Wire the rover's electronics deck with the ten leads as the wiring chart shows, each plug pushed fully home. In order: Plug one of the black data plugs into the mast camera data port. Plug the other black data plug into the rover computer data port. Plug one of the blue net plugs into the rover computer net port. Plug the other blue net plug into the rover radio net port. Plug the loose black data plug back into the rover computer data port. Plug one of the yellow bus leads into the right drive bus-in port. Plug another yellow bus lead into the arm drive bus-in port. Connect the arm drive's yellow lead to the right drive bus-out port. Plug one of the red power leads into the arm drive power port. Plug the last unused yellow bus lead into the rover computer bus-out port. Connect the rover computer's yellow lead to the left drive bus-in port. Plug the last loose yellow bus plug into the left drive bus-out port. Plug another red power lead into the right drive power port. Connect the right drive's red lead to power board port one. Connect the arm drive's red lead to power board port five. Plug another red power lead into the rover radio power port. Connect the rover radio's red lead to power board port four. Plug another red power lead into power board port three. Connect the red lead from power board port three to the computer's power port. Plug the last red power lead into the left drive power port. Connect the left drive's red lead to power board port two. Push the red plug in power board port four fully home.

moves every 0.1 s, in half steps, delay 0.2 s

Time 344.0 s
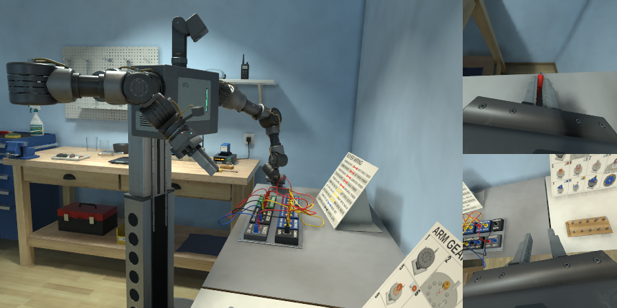C509 R491549459571570492489500401033e383496444 L579628730539557572588500453011e555525699

L499496502500500500500
L497482501
L497456501
L495426502
L487422495499500504500
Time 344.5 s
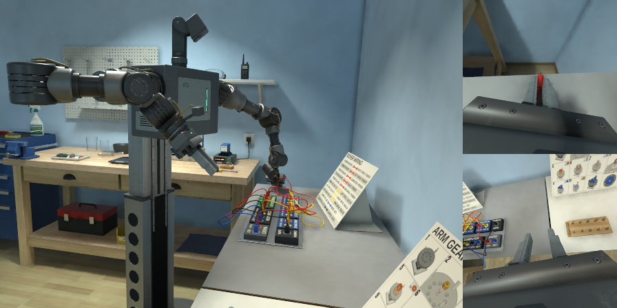C509 R491549459571570492489500401033e383496444 L579627730538557572588500453011e554524700

L473442480499502508500
L451470453498504518500
L426486427496508528500
L415492415495510532500e538512452
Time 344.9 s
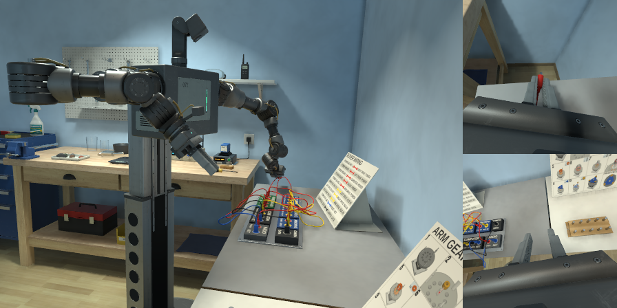C509 R491549460571570492489500401033e383496444 L576614729537559572588502452011e551515708

L423492424496510528500e557504427
L433490436498508525500e566494415
L439488445498506525500e558490419
L430490433495508528500e554494411
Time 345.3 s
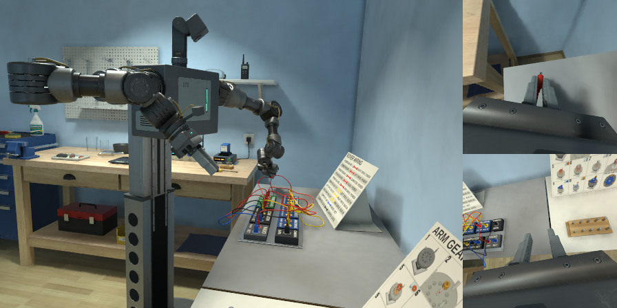C509 R491549459571570492489499401033e383496444 L561612714530568567582517446011e560516697

L413492408491512537500e550506399
L396490385488516547500e546514387
L389484374486520552500e537516388
L395480370482526557500e533498395
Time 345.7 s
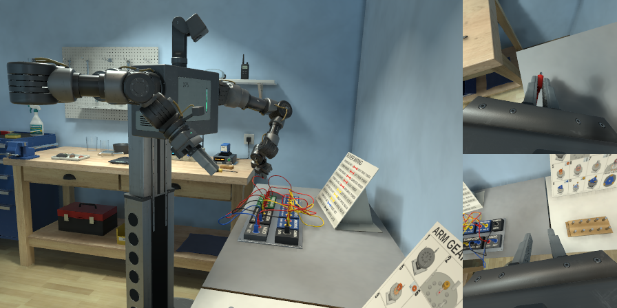C509 R491549460571570492489499401033e383496444 L546610699520576561573530439011e569516679

L402478362476532564500e526480418
L424472359469536572500e514456484
L454464359459542581500
L497462376451546580500
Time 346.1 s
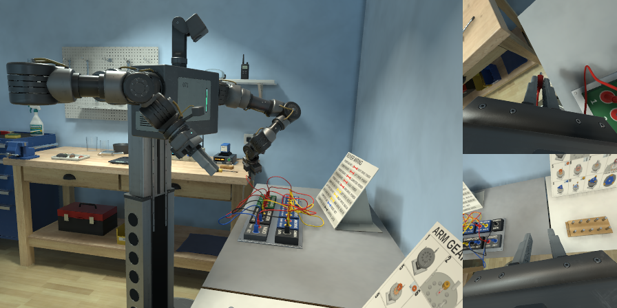C509 R491549459571570492489500401033e383496444 L529607677502586551551543426011e574516664

L535464400446544574500
L562474426445540566500
L579496445449536556500
L578526459455530544500e488516521
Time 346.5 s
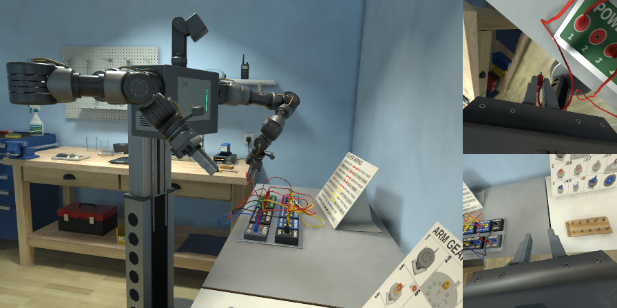C509 R491549459571570492489500401033e383496444 L526600654469590530506534406011e573503676

L557558476469520529500e499542491
L534576487482510515500e505550474
L521570495492504506500
L522550497
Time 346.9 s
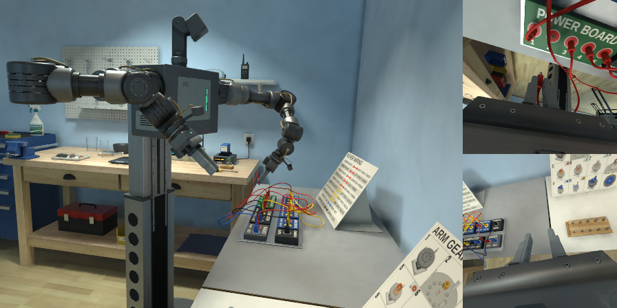C509 R491549459571570492489500401033e383496444 L540603646446583513481503402011e571504681

L532526494
L539510492
L536502494
L525500496
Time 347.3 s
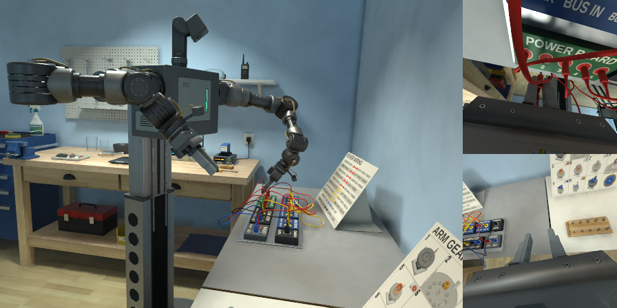C509 R491549459571570492489500401033e383496444 L545614645444582511479499402011e572510676

L511500500
hold
hold
hold
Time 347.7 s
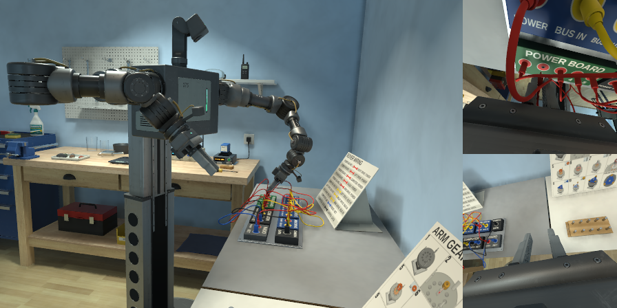C509 R491549459571570492489500401033e383496444 L550614644444582511479499402011e573510674

hold
hold
L501500498
L502502494503500499500
L503506492
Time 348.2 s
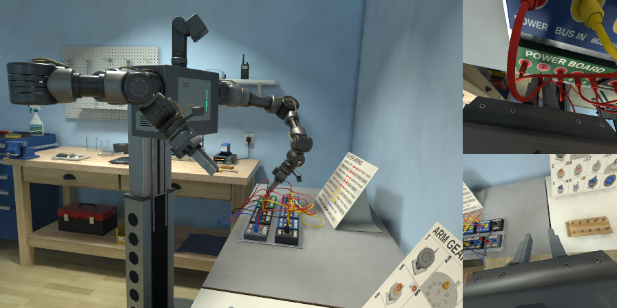C509 R491549459571570492489500401033e383496444 L550614644444582511479499402011e573510674

L502510494
L503512499
L502514501
L501514503
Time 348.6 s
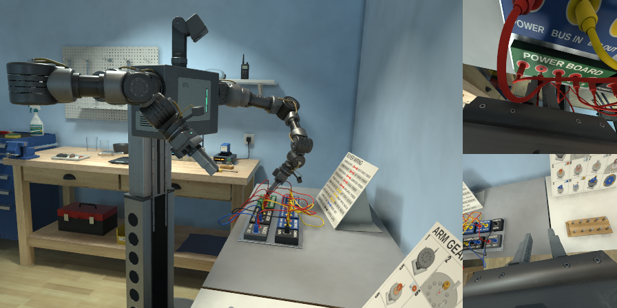C509 R491549459571570492489500401033e383496444 L550615643444582512479500402011e573511672

L499514502
L500514500e496516501
L500514500e495520502
L500516500
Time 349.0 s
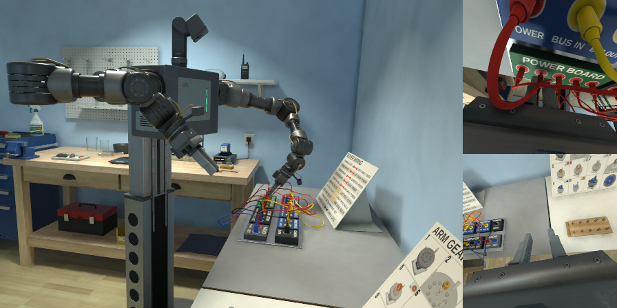C509 R491549459571570492489500401033e383496444 L550618643444582512479500402011e573512671

L502518501
L502520501
L502520501
L502500501500500500500
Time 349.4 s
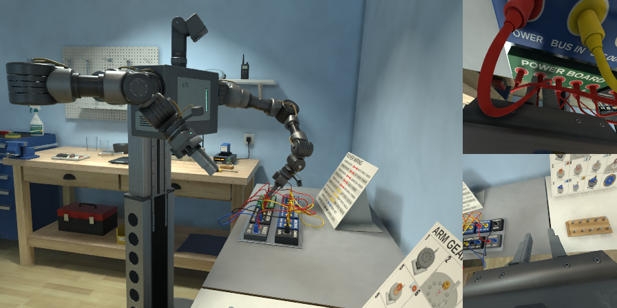C509 R491549459571570492489500401033e383496444 L550619643444582512479500402011e573515671

L502500501499500497500
hold
hold
hold
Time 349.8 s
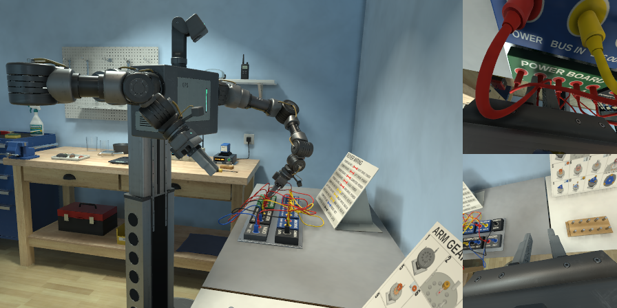C509 R491549459571570492489500401033e383497444 L550619643444582512479500402011e572515671

hold
L502502501500500500521
hold
hold
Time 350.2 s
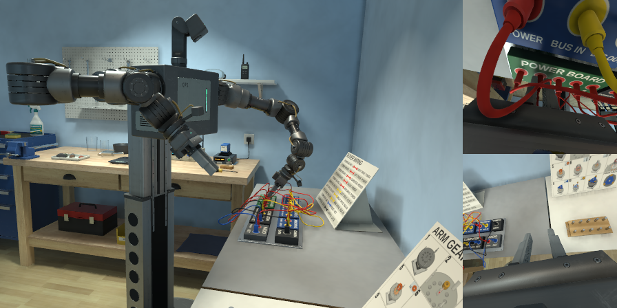C509 R491549459571570492489500401033e383496444 L550619643444582512479500402011e572515671

hold
L500498500
L505490498
L514480496
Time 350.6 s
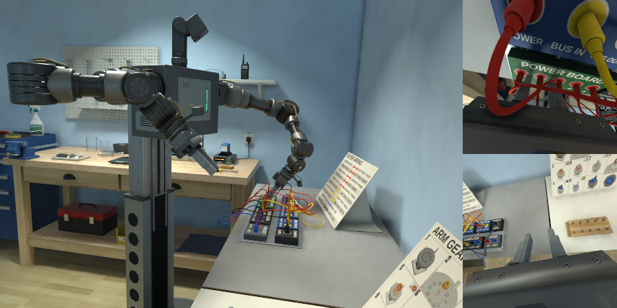C509 R491549459571570492489500401033e383496444 L551620643444582512479500402032e572515671

L532456494
L545436492
L550428490
L541434491
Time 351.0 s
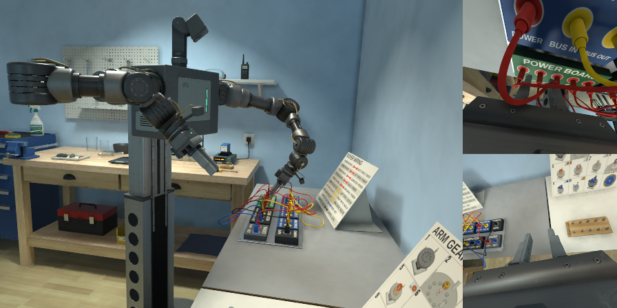C509 R491549459571570492489500401033e383496444 L554614642444582512479500402032e573513671

L521442488497502501500
L501444485493504502500
L479428476485506505500
L465404467476508509500e490444541
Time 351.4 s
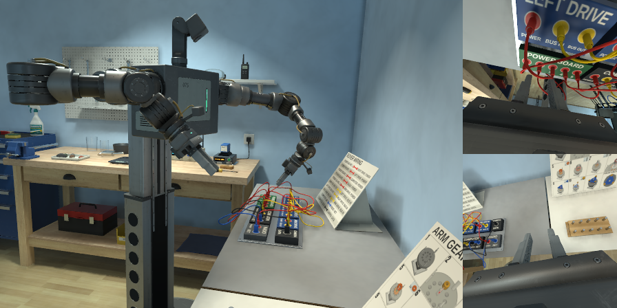C509 R491549459571570492489500401033e383496444 L561602640444582511479499402032e574505671

L444388449462512512500e484436552
L420388432446514515500e474452569
L400408416431516516500e463494580
L388428408419514514500e457520587
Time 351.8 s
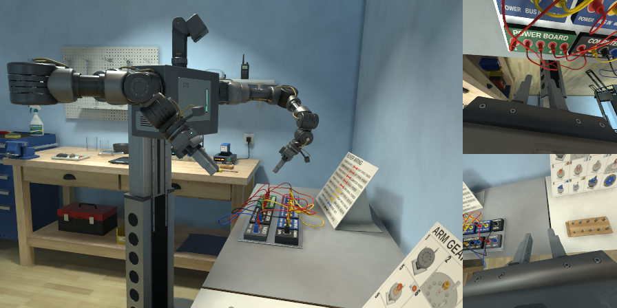C509 R491549459571570492489500401033e383496444 L551581630440580496472474407032e571493682

L379446403406508508500e446536593
L375452403398500500500e439544595
L379460411394490488500e425544599
L394464423394480476500
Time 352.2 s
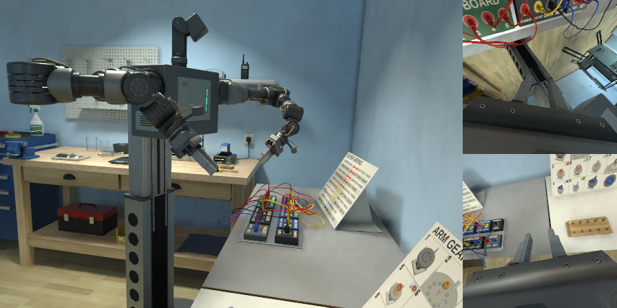C509 R491549459571570492489500401033e383496444 L529570612435564459468428439032e562499698

L421474453401466461500
L448482484414458449500
L478492509444462455500
L495500515472474471500
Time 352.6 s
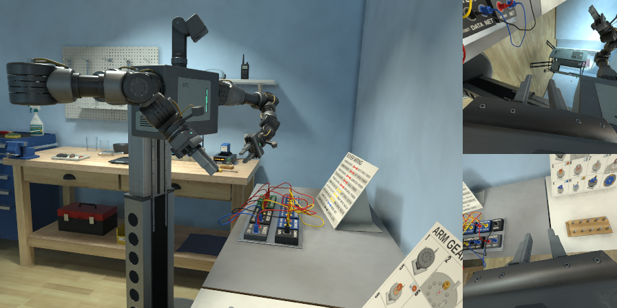C509 R491549459571570492489500401033e383497444 L514565602452539422458411481032e552505710

L504506512488486485500
L503508510493490489500e478506515
L502506511493492489500e473508518
L500504511e478506515
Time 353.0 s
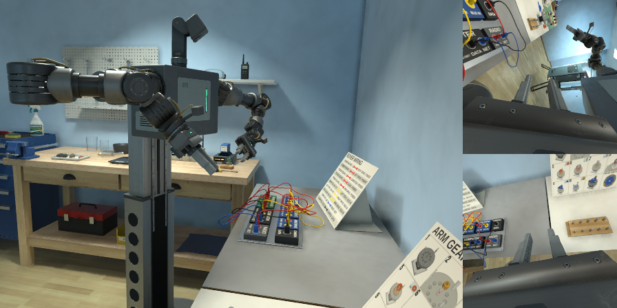C509 R491549460571570492489500401033e383497444 L512565604472530409443418491032e542506718

L499502508e488502509
hold
hold
hold
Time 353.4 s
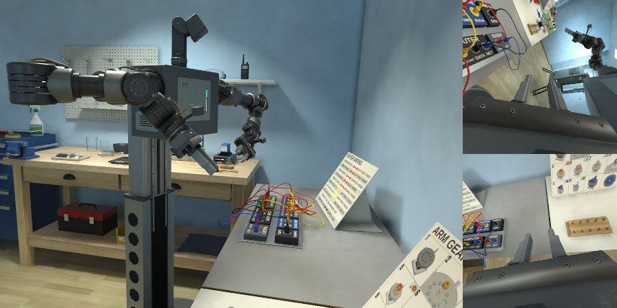C509 R491549460571570492489500401033e383496444 L512565606476529407440420491032e538507721

hold
hold
hold
hold
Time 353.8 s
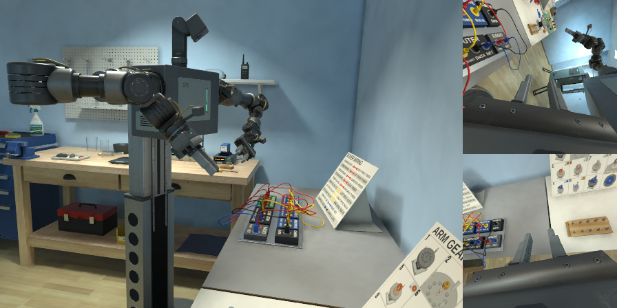C509 R491549459571570492489500401033e383496444 L512565606476529407440420491032e538507721

hold
hold
hold
L502504501499498497500
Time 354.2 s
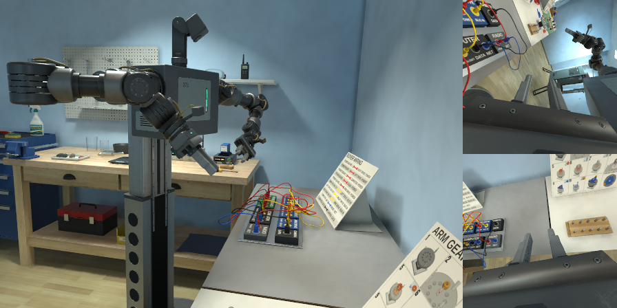C509 R491549459571570492489500401033e383496444 L512565606476529407441420491032e538507721

L506512500496496494500
L517532495489494488500
L529550491483488481500
L539564492476476466500
L538564507473462450500
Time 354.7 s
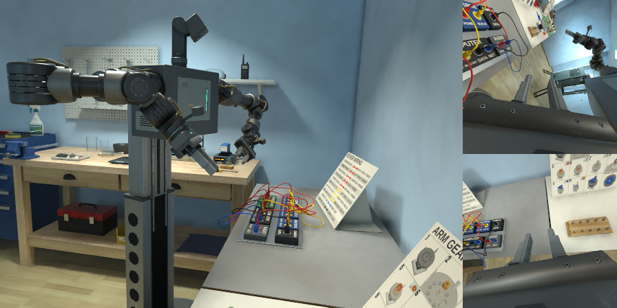C509 R491549459571570492489500401033e383496444 L513568605479527406438422492032e539510720

L518548545483448435500
L494534583496440427500
L473540607513444433500
L460562613523452440500
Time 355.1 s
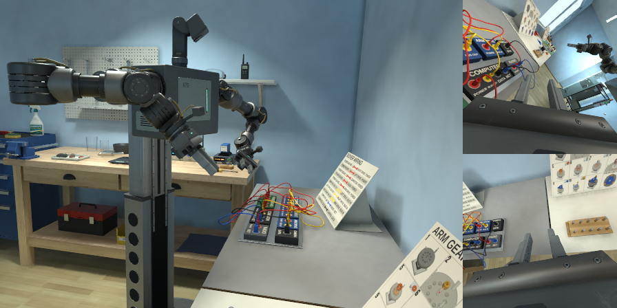C509 R491549459571570492489500401033e383496444 L520580609511514402417447483032e533528718

L455586603527462454500
L456604589525470464500e387574507
L465618568520480473500e378562508
L475622553517486481500e379550506
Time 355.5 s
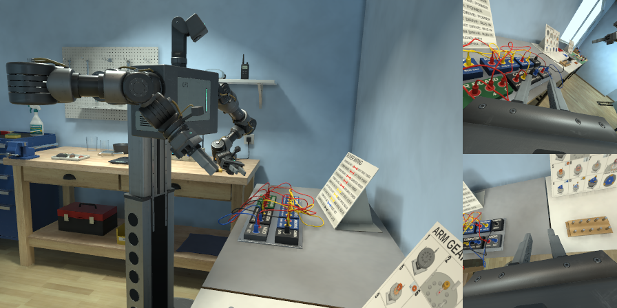C509 R491549460571570492489500401033e383496444 L514590627541516410412480456032e520538720

L483606536512490489500e399540499
L486584527509492493500e417530494
L490552518e447518494
L495528509504498499500
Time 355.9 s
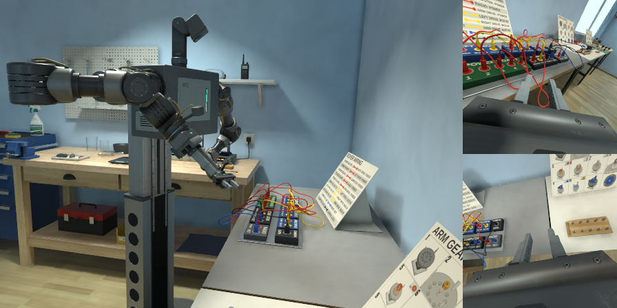C509 R491549460571570492489500401033e383497444 L508611638552519417416497446032e499549720

hold
L500504500
hold
hold
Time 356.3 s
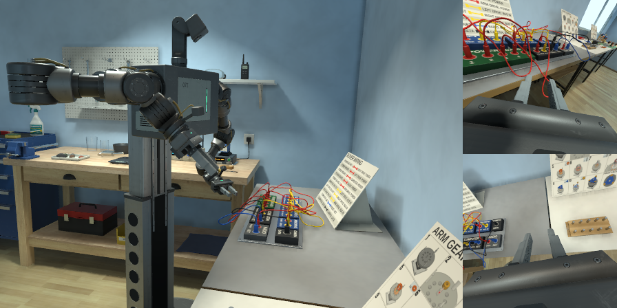C509 R491549459571570492489500401033e383496444 L507619640554520419417500444032e492551719

L500480500500500500492
L500458500
L501434503
L504422501
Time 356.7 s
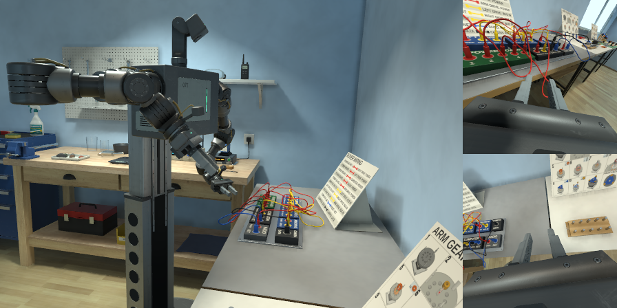C509 R491549459571570492489500401033e383496444 L507615640555520419417500444024e493549721

L510422501502502501500
L520428496504502499500
L540420495511504500500
L562410492518508502500
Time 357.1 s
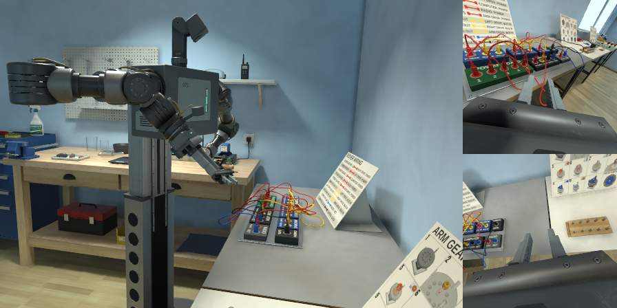C509 R491549459571570492489500401033e383496444 L508603640554522419417501445024e498542725

L591414489527514503500
L613430485532520505500
L629452475538528507500
L631470470544532509500
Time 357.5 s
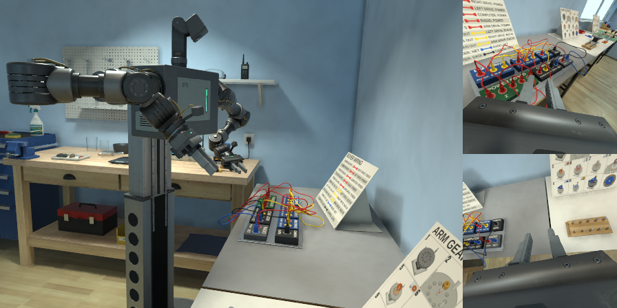C509 R491549460571570492489499401033e383496444 L521587639549534419413507450024e514525729

L616488471545536510500
L593502477544540509500
L578512483541542510500
L550532490538544511500
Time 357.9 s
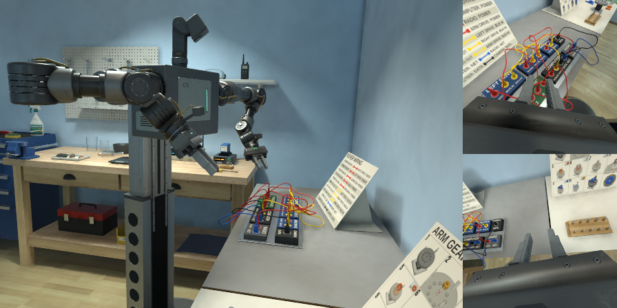C509 R491549459571570492489500401033e383496444 L544582633529558423404512473024e535496724

L519552494537546515500
L494566500535546516500
L478578501524536515500
L468590501516526510500
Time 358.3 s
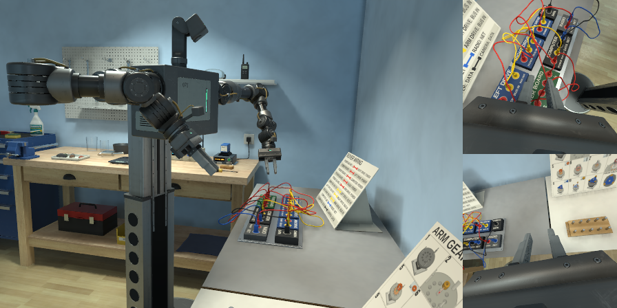C509 R491549459571570492489500401033e383496444 L552591631500578437401506508024e538498722

L466588501508514507500
L478572501
L489546500502502501500
L496524501
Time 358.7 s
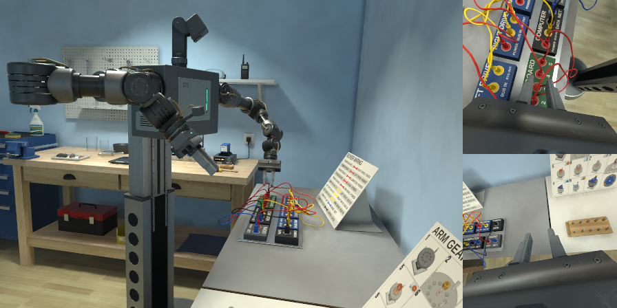C509 R491549459571570492489500401033e383496444 L547605631489582443402500520024e536514721

hold
hold
hold
hold
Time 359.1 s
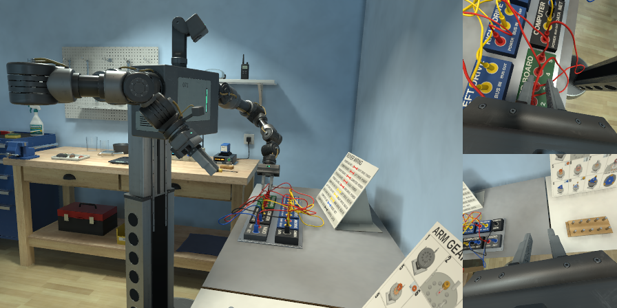C509 R491549459571570492489500401033e383496444 L546609631489582444402500520024e535520720

hold
L501506498
L499512491
L499518485
L499524478
L499530478
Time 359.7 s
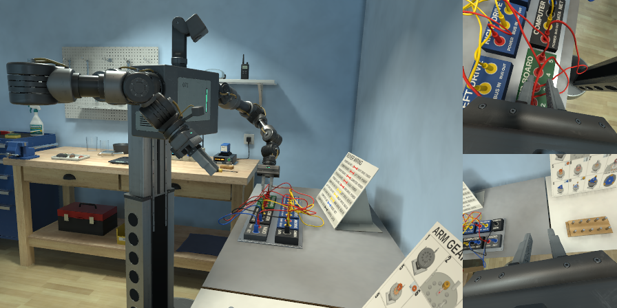C509 R491549459571570492489500401033e383496444 L546611630488582444402500520024e535521719

L497532478502500501500
L496530482
L498526482
L500520487500500500500
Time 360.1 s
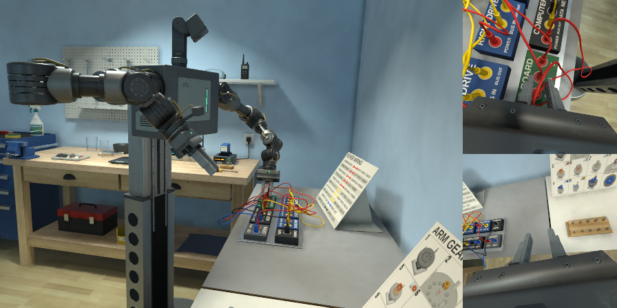C509 R491549459571570492489500401033e383496444 L546616626488582444402500520024e534529717

L501512490
hold
hold
hold
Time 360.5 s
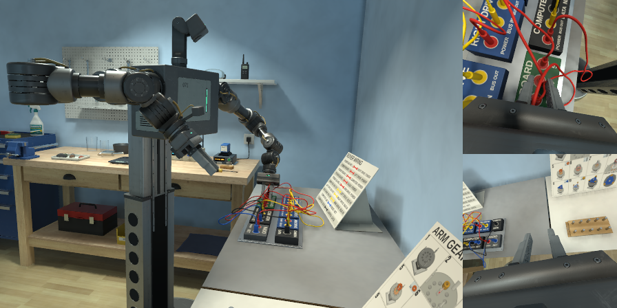C509 R491549459571570492489500401033e383496444 L546619624488582444402500520024e534534714

hold
L500502500500500500476
hold
hold
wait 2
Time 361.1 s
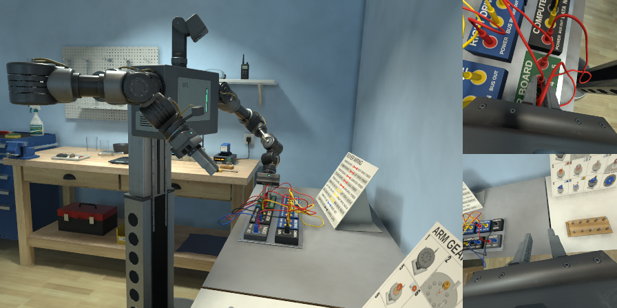C509 R491549459571570492489500401033e383496444 L546619624488582444402499521012e534534714

hold
L503504499
L503508499
L501512498
L501516498
L501520496
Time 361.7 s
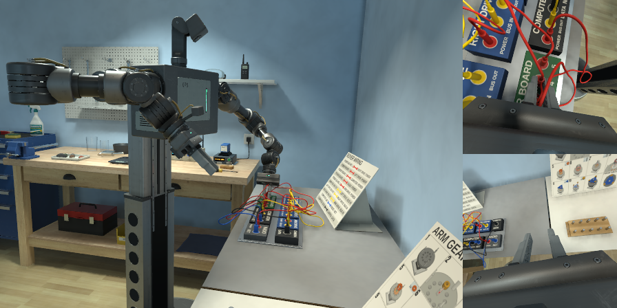C509 R490549460571570492489500401033e383496444 L546619624488582444402499521011e534534714

L503502499
hold
hold
hold
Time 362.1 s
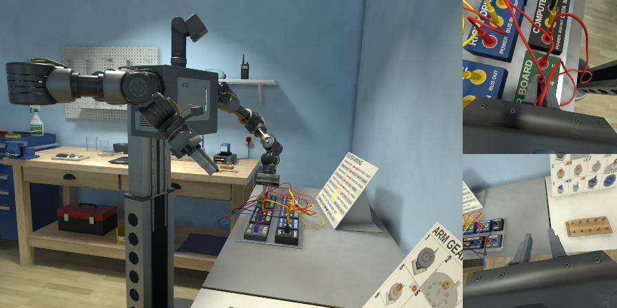C509 R490549460571570492489500401033e383496444 L546620624488582444402500521011e534534714

hold
hold
L500500500500500500500
hold
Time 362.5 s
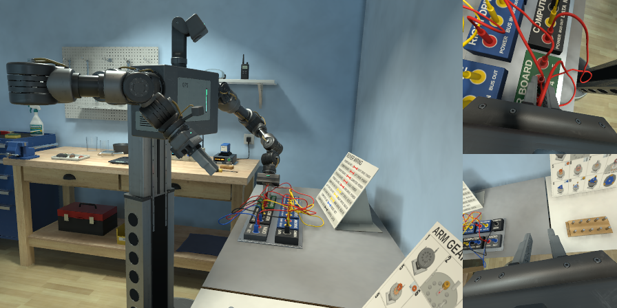C509 R491549460571570492489500401033e383497444 L546620624488582444402499521011e534534714

hold
hold
L501500498500500500520
hold
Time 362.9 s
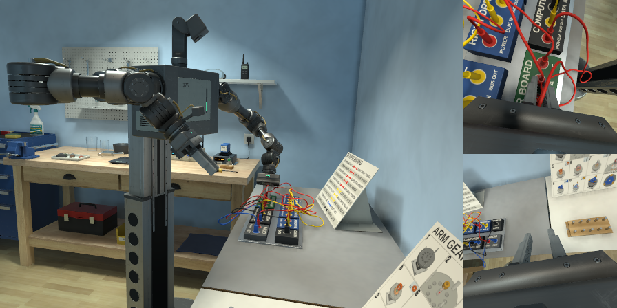C509 R491549459571570492489500401033e383496444 L546620624488582444402499521011e534534714

hold
L500502500
hold
L501494504
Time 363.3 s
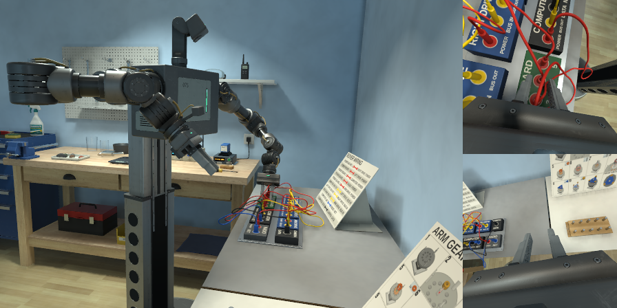C509 R491549459571570492489500401033e383496444 L546620624487582444402499521031e534534714

L501486509
L503462522
L506438536
L509418548
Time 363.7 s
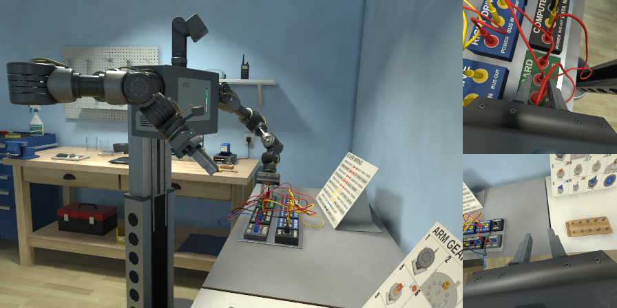C509 R491549459571570492489500401033e383496444 L546617626487582444402499521031e535531715

L506414549498500499500
L506414549
L505414546
L493428538492492497500
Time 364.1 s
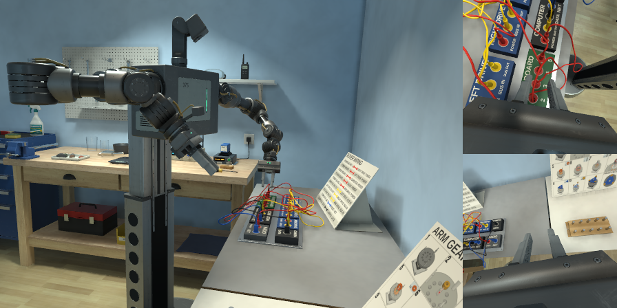C509 R491549460571570492489500401033e383496444 L547603634488582444402500520031e536515721

L476444527486482493500
L452466521474470491500
L438482519465460490500
L431494522460454488500
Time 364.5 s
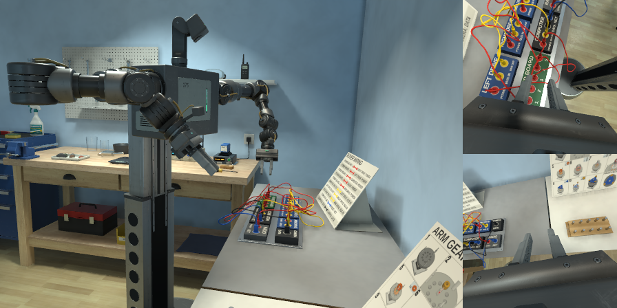C509 R491549459571570492489500401033e383496444 L545590640494579439401503514031e539488721

L429526528451452487500
L423570532443450488500
L419604531440456490500
L421614525445464494500
